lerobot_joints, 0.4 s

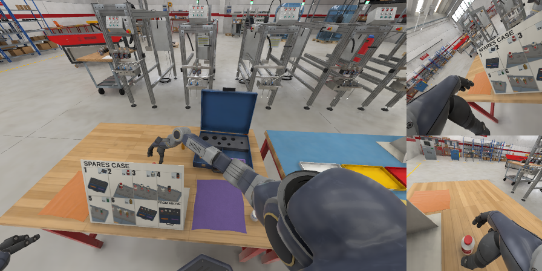R joints 17 51 -48 54 65 -55 2, 637 -26 114, -17 47 -87, 94 34 0, 78, tips 15 0 124, 24 93 125, 6 93 125, -10 40 66, -22 39 60. L joints 38 5 17 141 40 -105 -30, 339 325 240, 26 0 -97, -97 0 -26, 96, tips 15 12 123, 21 -106 124, 4 -106 125, -13 -107 122, -28 -104 102. Torso joints 634. Base. Head -28 42. Camera 107 -39 702, 65 -35 -67, -47 -88 0
{"right_j1.pos": 16.8, "right_j2.pos": 51.1, "right_j3.pos": -48.3, "right_j4.pos": 53.8, "right_j5.pos": 64.6, "right_j6.pos": -55.0, "right_j7.pos": 1.7, "right_grip.pos": 81, "right_thumb_x.pos": 15.0, "right_thumb_y.pos": 0.3, "right_thumb_z.pos": 124.3, "right_index_x.pos": 23.8, "right_index_y.pos": 92.9, "right_index_z.pos": 125.4, "right_middle_x.pos": 6.1, "right_middle_y.pos": 93.2, "right_middle_z.pos": 125.3, "right_ring_x.pos": -9.7, "right_ring_y.pos": 40.4, "right_ring_z.pos": 66.4, "right_little_x.pos": -21.6, "right_little_y.pos": 39.1, "right_little_z.pos": 60.0, "left_j1.pos": 38.0, "left_j2.pos": 4.8, "left_j3.pos": 16.6, "left_j4.pos": 140.5, "left_j5.pos": 40.3, "left_j6.pos": -104.8, "left_j7.pos": -29.6, "left_grip.pos": 100, "left_thumb_x.pos": 15.1, "left_thumb_y.pos": 12.0, "left_thumb_z.pos": 123.1, "left_index_x.pos": 21.1, "left_index_y.pos": -105.7, "left_index_z.pos": 124.2, "left_middle_x.pos": 4.0, "left_middle_y.pos": -106.2, "left_middle_z.pos": 125.3, "left_ring_x.pos": -12.5, "left_ring_y.pos": -106.9, "left_ring_z.pos": 121.5, "left_little_x.pos": -28.1, "left_little_y.pos": -104.4, "left_little_z.pos": 102.2, "t1.pos": 634.4, "forward.pos": 0.0, "left.pos": 0.0, "turn_left.pos": 0.0, "pan.pos": -28.1, "tilt.pos": 42.0}

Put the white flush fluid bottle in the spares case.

{"right_j1.pos": 16.3, "right_j2.pos": 51.0, "right_j3.pos": -49.1, "right_j4.pos": 52.4, "right_j5.pos": 65.4, "right_j6.pos": -53.5, "right_j7.pos": 1.0, "right_grip.pos": 80, "right_thumb_x.pos": 15.0, "right_thumb_y.pos": 2.7, "right_thumb_z.pos": 124.2, "right_index_x.pos": 23.9, "right_index_y.pos": 92.0, "right_index_z.pos": 125.4, "right_middle_x.pos": 6.1, "right_middle_y.pos": 92.2, "right_middle_z.pos": 125.4, "right_ring_x.pos": -10.2, "right_ring_y.pos": 40.4, "right_ring_z.pos": 66.3, "right_little_x.pos": -20.9, "right_little_y.pos": 39.0, "right_little_z.pos": 59.9, "left_j1.pos": 38.0, "left_j2.pos": 4.6, "left_j3.pos": 16.7, "left_j4.pos": 140.5, "left_j5.pos": 40.3, "left_j6.pos": -104.6, "left_j7.pos": -29.8, "left_grip.pos": 100, "left_thumb_x.pos": 15.0, "left_thumb_y.pos": 12.0, "left_thumb_z.pos": 123.1, "left_index_x.pos": 21.1, "left_index_y.pos": -105.7, "left_index_z.pos": 124.2, "left_middle_x.pos": 4.0, "left_middle_y.pos": -106.2, "left_middle_z.pos": 125.3, "left_ring_x.pos": -12.6, "left_ring_y.pos": -106.9, "left_ring_z.pos": 121.5, "left_little_x.pos": -28.2, "left_little_y.pos": -104.4, "left_little_z.pos": 102.2, "t1.pos": 635.3, "forward.pos": -0.3, "left.pos": 0.0, "turn_left.pos": 0.0, "pan.pos": -28.1, "tilt.pos": 42.0}
